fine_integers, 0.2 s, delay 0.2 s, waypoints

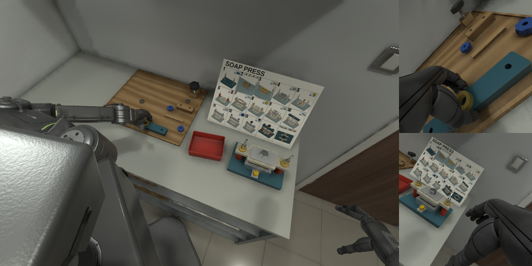R 542 -188 250, -10 26 -96, 72 68 12, 81, tips 13 -10 103, 18 89 104, 3 90 105, -11 90 102, -24 88 86. L 232 511 24, 0 0 -100, -77 -64 0, 30, tips 12 -19 104, 19 -61 105, 4 -62 105, -8 -34 51, -18 -33 46. Base. Camera 187 -57 753, 29 47 -83, 88 -47 4
54242,-18754,25044,-11356,-27038,-3076,8060,1259,-1035,10330,1773,8902,10426,334,8951,10525,-1052,8993,10217,-2365,8786,8575,23215,51108,2427,28428,-13293,-57,2962,1211,-1927,10431,1947,-6143,10523,427,-6156,10512,-846,-3361,5069,-1780,-3302,4610,0,0,0

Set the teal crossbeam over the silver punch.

54219,-18802,25053,-11392,-27039,-3068,8060,1253,-1026,10332,1776,8898,10428,330,8947,10526,-1056,8989,10218,-2367,8783,8577,23382,50981,3348,28470,-13403,15,1480,1669,-5625,8712,1728,-3872,9812,418,-4088,9698,-800,-3369,4921,-1743,-3298,4510,-1,1,8
